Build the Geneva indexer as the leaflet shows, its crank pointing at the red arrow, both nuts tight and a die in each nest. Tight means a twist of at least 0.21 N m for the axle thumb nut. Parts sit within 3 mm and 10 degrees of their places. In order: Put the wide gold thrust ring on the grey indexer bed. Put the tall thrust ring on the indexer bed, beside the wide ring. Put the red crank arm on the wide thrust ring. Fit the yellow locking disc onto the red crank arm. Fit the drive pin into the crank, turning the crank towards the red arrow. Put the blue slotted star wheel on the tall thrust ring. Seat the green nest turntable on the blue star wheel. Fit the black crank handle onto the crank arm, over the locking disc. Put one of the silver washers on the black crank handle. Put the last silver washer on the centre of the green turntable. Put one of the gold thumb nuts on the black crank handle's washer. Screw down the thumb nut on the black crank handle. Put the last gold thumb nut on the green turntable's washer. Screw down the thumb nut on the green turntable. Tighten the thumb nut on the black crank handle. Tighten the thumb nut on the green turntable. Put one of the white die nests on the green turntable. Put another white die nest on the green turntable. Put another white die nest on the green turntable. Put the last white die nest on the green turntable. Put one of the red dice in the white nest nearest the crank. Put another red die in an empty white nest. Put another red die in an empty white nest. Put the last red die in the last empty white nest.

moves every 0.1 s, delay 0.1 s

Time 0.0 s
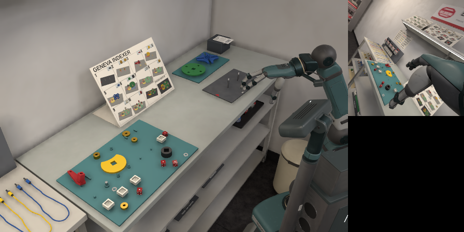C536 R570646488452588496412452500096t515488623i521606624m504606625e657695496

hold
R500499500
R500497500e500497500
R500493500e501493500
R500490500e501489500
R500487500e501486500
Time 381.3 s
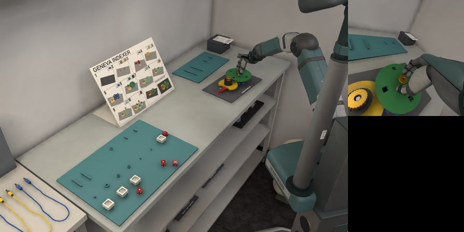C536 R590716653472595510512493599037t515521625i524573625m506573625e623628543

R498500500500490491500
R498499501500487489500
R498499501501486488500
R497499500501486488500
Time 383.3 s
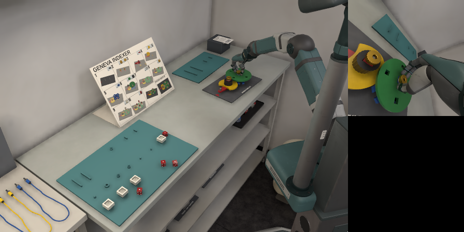C536 R589716652517597519447493584023t515527625i524565626m507565625e620629543

Rt501513495i498497498m500497497
Rt502525490i498491496m499491495
Rt503529489i498487496m499488495
R500499501499504503500m499488495
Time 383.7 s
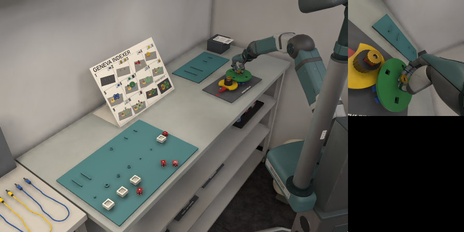C536 R589716652517597518447494584020t515530624i524565625m506565624e620629543

R501499502497507506500t503528489i498486496m500487495
R501499502497507505500
R501500502498505504500t505528489
R501500501498506505500
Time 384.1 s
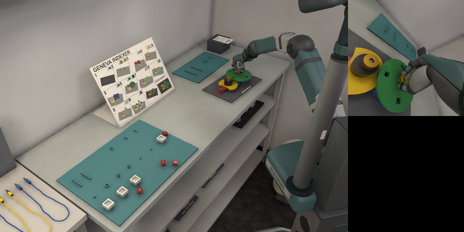C536 R589716652513598514453494588019t513530624i524563625m507564624e620630543

R502500501497508506500
R502501502498507505500
R502501501499505504500
R502501501498506505500t508529489
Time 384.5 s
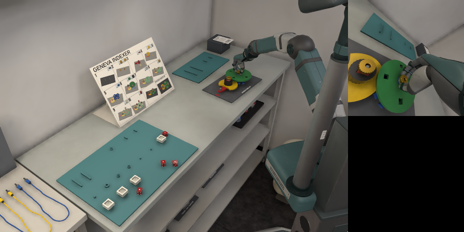C536 R589716652507599510463493593019t512530624i524563625m507565624e620630544

R502502502498508506500
R502502501498507505500
R502502501499505504500t510530488
R503502501499506505500
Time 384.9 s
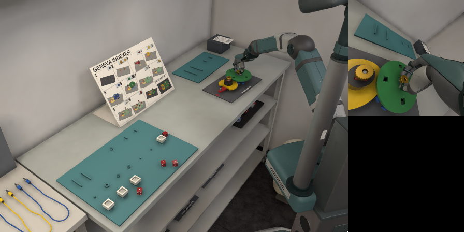C536 R589717652501600507472493596019t510530624i524562625m507565624e620630544

R503502501498508506500t512530488m498486494
R503502502498508506500
R503502501499506504500
R503502501499507505500t514529488
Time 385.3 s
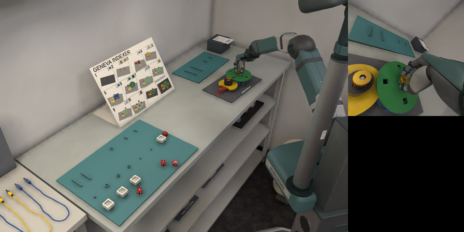C536 R589717652494600506481493598019t510530623i524563625m505565624e621630544

R503501501499508507500
R502501501499507506500t514529488i497486494m500488495
R501501501500505504500
R501501501500506505500t515528488i497485494
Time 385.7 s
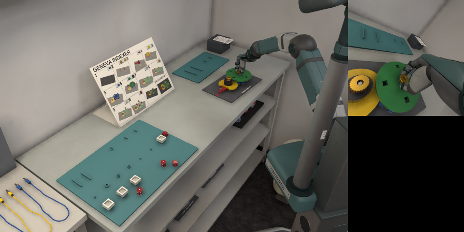C536 R589717652487599505491493599018t510531623i525564625m505564624e621630544

R501501501500508507500
R502501501500508506500
R503501501500506505500
R503501501500507506500
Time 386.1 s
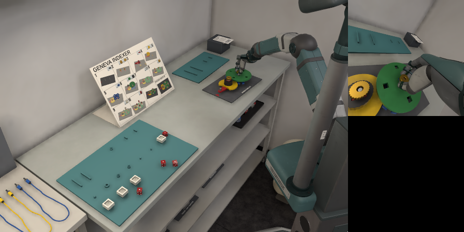C536 R589717652480598507500493600018t516531624i525563625m505564624e622629543

R503501501500508507500t509528489m501487495
R503501501500507506500
R503501501500505504500
hold
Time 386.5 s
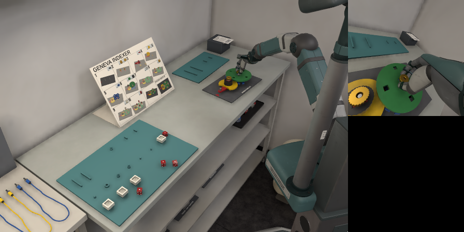C536 R589717652473596509510493599019t515531624i525563625m506565624e622628543

hold
R502500501500501501500
R502498501t508522492i497489496m499490496
Rt503508498i499496499m500496499
Rt500499500i500501500m500501500
Rt501497500i500503500m500503500
Rt501496500i500505500m500505500
